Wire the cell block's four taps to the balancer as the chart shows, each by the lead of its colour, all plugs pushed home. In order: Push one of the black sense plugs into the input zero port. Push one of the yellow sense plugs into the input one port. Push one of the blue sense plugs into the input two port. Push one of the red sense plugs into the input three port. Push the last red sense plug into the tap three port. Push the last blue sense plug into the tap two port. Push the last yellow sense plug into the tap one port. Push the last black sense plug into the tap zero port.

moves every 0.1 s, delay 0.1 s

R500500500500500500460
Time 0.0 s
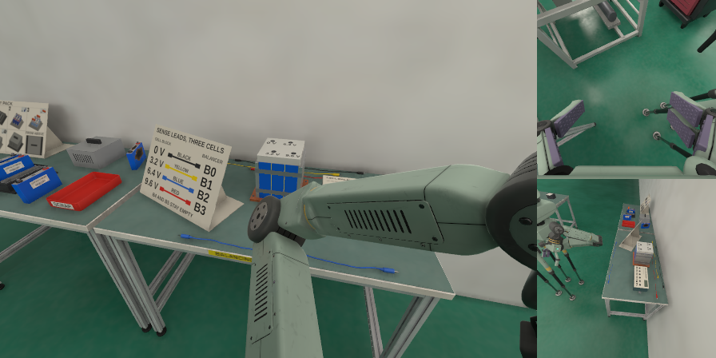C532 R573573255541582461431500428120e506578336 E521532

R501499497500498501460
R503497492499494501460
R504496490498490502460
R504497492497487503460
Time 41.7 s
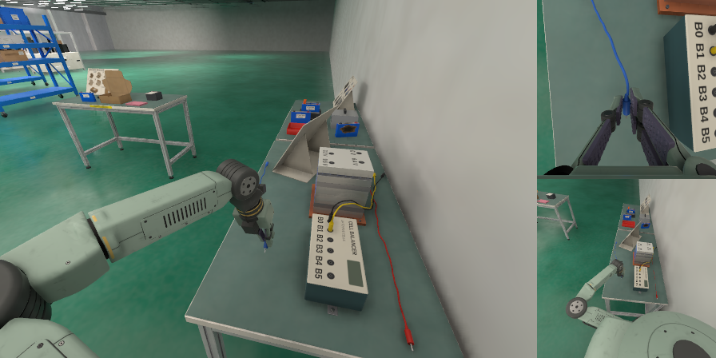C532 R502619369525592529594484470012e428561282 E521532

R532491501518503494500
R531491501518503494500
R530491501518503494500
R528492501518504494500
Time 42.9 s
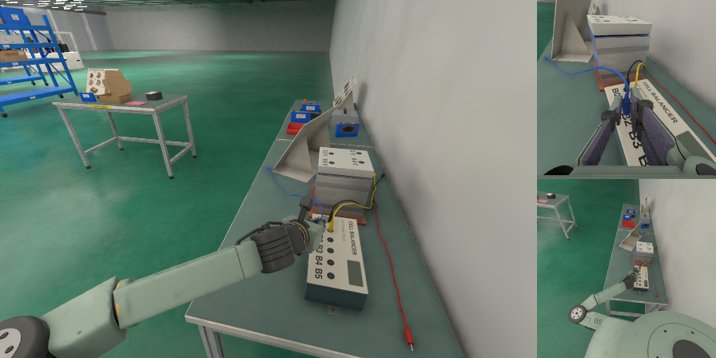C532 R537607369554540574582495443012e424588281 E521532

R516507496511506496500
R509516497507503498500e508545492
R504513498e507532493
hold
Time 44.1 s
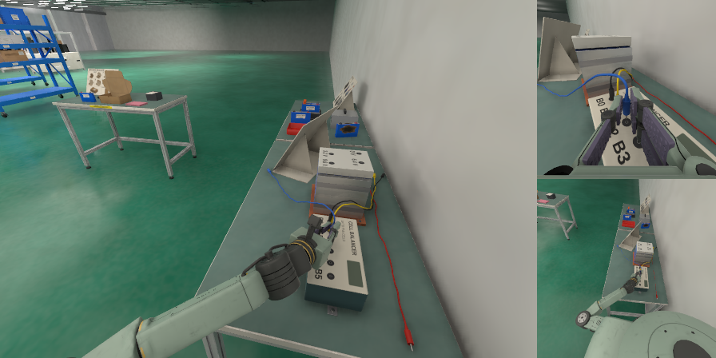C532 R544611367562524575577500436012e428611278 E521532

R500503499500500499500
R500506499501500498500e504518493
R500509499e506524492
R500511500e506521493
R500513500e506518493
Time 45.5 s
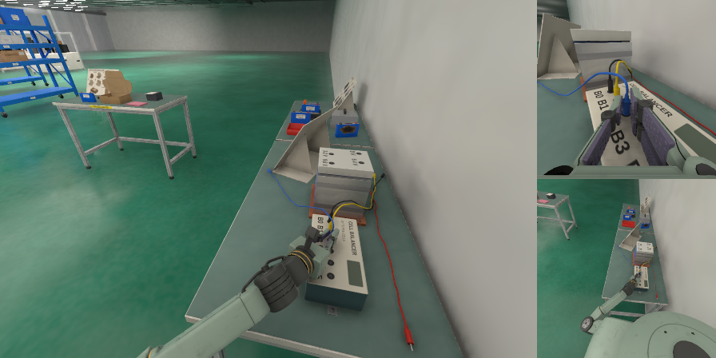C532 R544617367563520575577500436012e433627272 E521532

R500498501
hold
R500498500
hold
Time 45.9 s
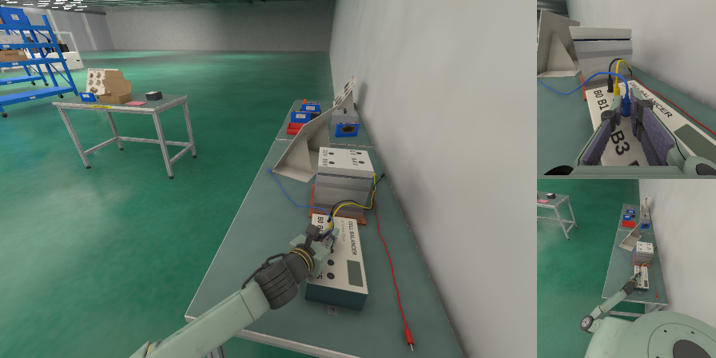C532 R544617367563523575577499436012e432625273 E521532

R500498500501500500514
hold
hold
hold
hold
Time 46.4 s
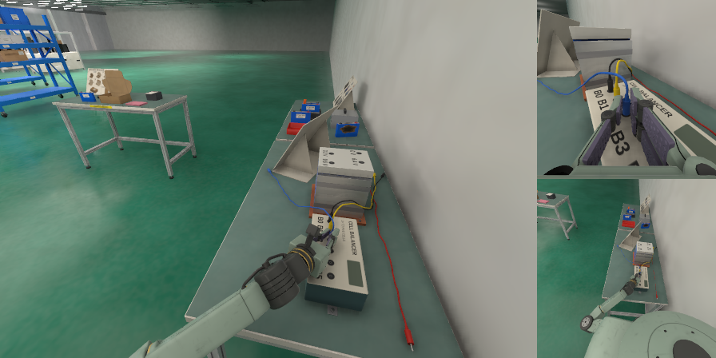C532 R544617367563523575577500436012e432624273 E521532

hold
hold
hold
R499500499499500500500
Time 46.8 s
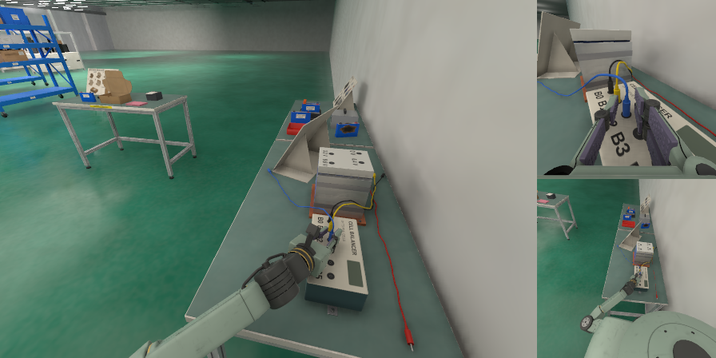C532 R544616367563522575577500436026e432625273 E521532

R497498495495500501500
R495495489491501503500
R495493486487501504500
R496492485484501505500
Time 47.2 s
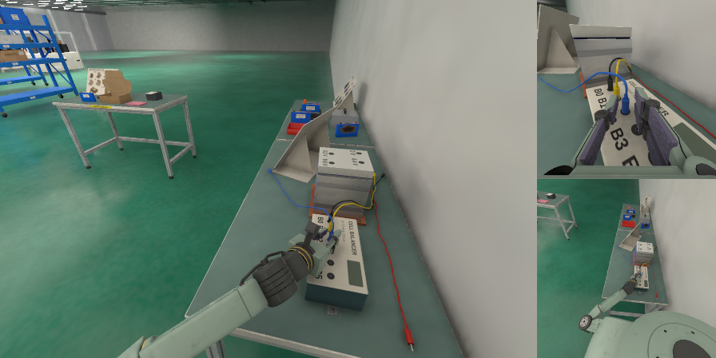C532 R543615365563528573576497435026e429619274 E521532

R499493485482501506500e489441517
R501494486482501507500
R503494485482501507500
R504495485482501507500
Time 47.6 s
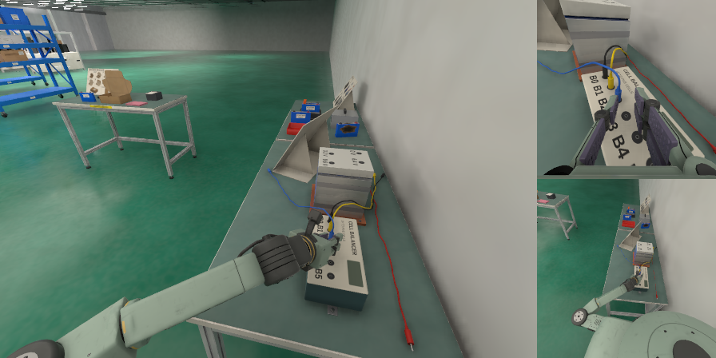C532 R542612358560550562576488437026e425596281 E521532

R505496484482501508500
R506497483483501508500
R508498482483500508500
R509498482483499509500
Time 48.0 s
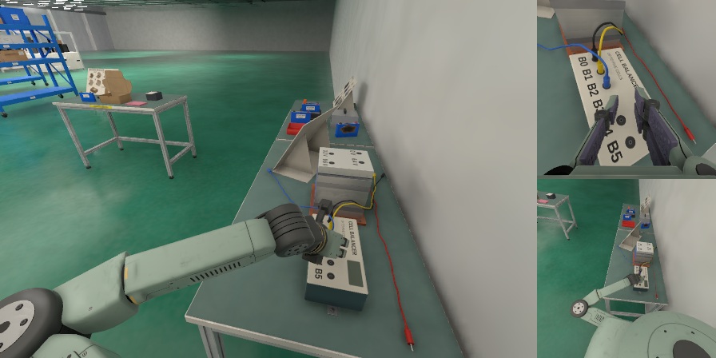C532 R544610352554570546577480440026e428579288 E521532

R511499481483500509500
R513500480483499509500
R514500479483498510500
R515501477484498510500
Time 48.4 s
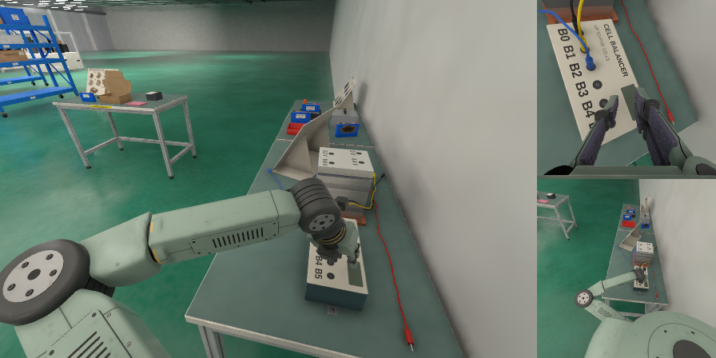C532 R548610343544586528581476446026e436567298 E521532

R517502475485498510500
R519504475485497511500
R522505473485496511500
R526506471485495511500
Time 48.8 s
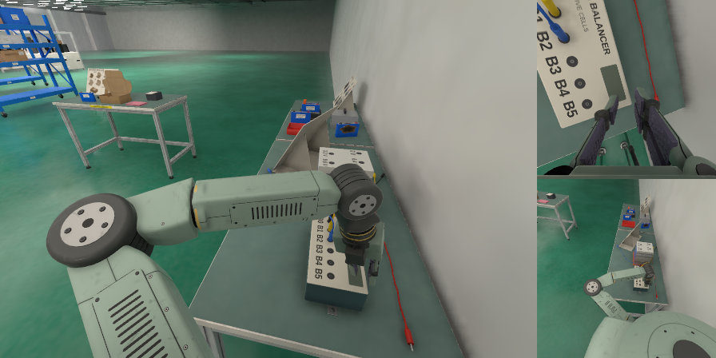C532 R555611333529595508586478455026e449557309 E521532

R528507470486494511500e545499531
R530509469487493510500e547507531
R534515467487492510500
R533518470488492510500
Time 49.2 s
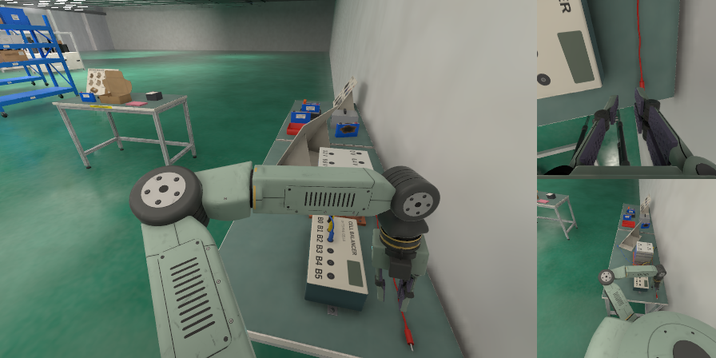C532 R567614320513599490593484467026e469554322 E521532

R525522478492494507500
R513522490496496503500
R504515497
hold
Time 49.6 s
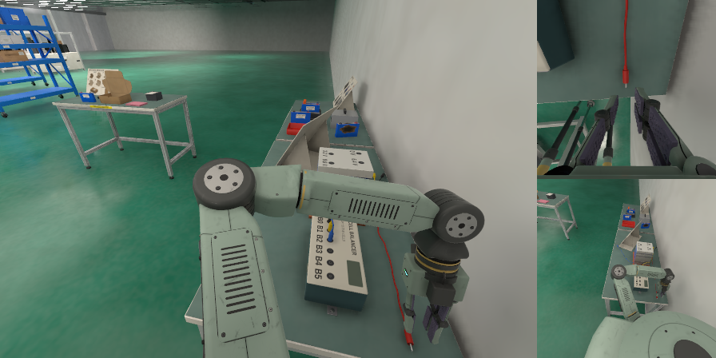C532 R577623311504598478597491477026e485555329 E521532

hold
R500499501500500500500
hold
R500500500
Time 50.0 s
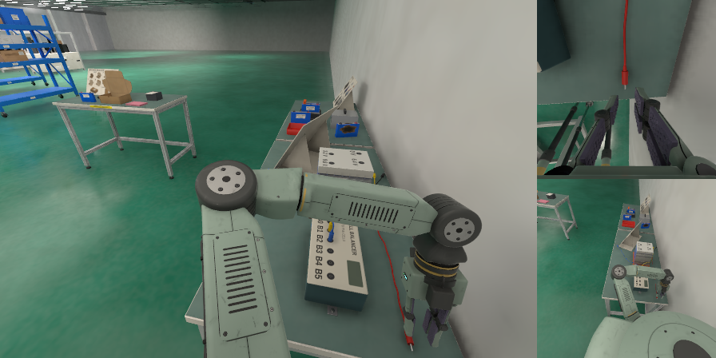C532 R578624311504597478597490477026e485556329 E521532

hold
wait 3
R503510508
R505520515
R505525517
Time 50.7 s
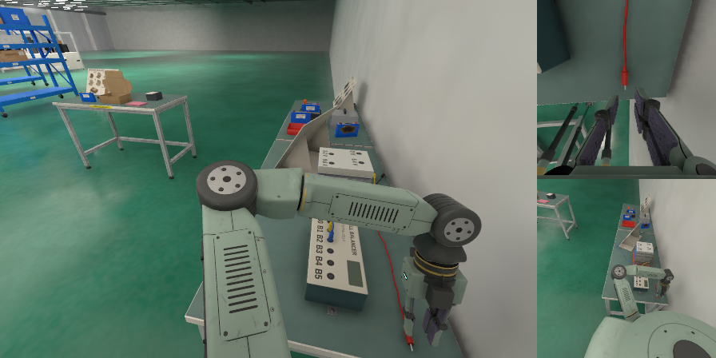C532 R578625312504597478597490477026e486557329 E521532

R504524513
R502521507
R501517502
R500510500
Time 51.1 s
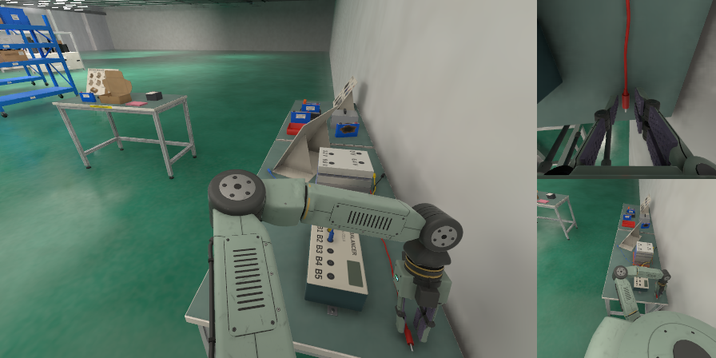C532 R580635317504597478597491477026e488562331 E521532

hold
hold
R500501500500500500474
hold
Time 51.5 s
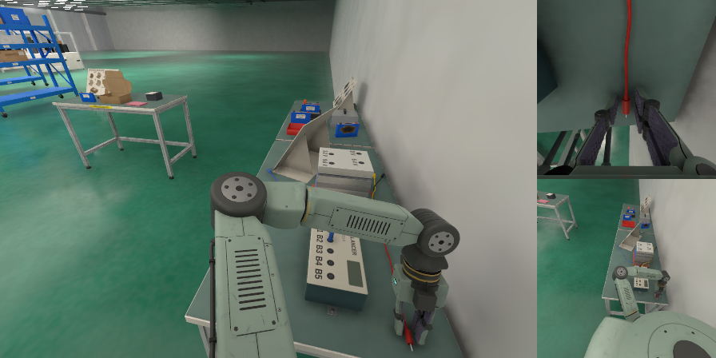C532 R580637317504597478597491477026e488563332 E521532

hold
hold
hold
hold
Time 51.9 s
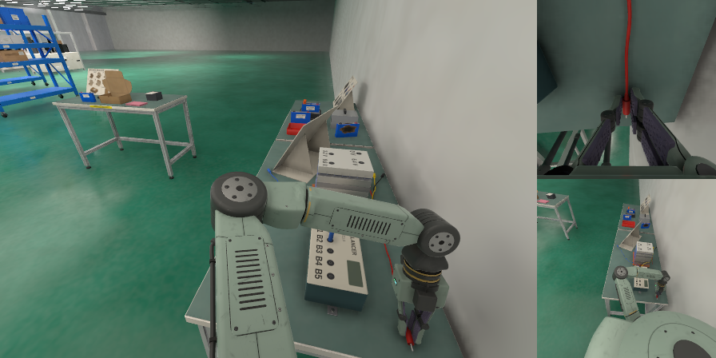C532 R580638317504597478597491477012e488563332 E521532

hold
hold
R502491504503501497500
R504482508506501494500
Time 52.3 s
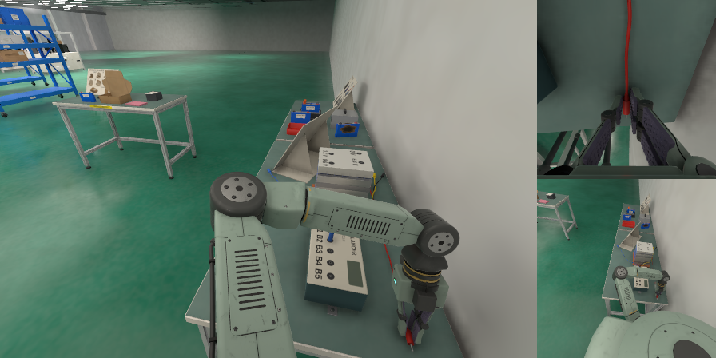C532 R580637317504597478597490477012e488563332 E521532

R506480512510502492500
R507486514513502490500
R507491516514502489500
R505492516515503488500e480498493
